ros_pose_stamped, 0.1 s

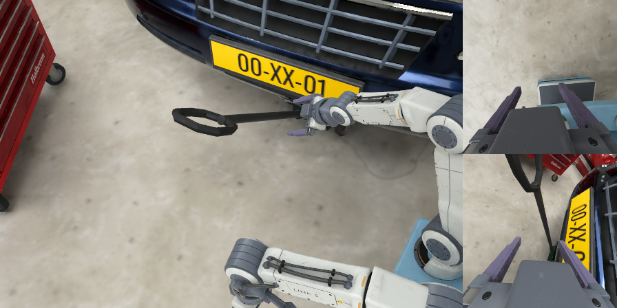R 769 -333 683, 68 -22 -70, 25 -83 50, 80. L 558 232 743, 0 0 -100, 0 -100 0, 80. Camera 328 534 1755, 38 -49 -78, -84 -54 -8
right_pose: {position: {x: 0.7687, y: -0.3329, z: 0.6830}, orientation: {x: 0.897, y: 0.215, z: 0.330, w: 0.201}}
right_gripper: {position: 0.0800}
left_pose: {position: {x: 0.5575, y: 0.2318, z: 0.7435}, orientation: {x: 1.000, y: 0.000, z: 0.000, w: 0.000}}
left_gripper: {position: 0.0800}

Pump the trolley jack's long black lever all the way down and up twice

right_pose: {position: {x: 0.8048, y: -0.3057, z: 0.6793}, orientation: {x: 0.843, y: 0.263, z: 0.411, w: 0.225}}
left_pose: {position: {x: 0.5575, y: 0.2318, z: 0.7433}, orientation: {x: 1.000, y: 0.000, z: -0.001, w: 0.000}}
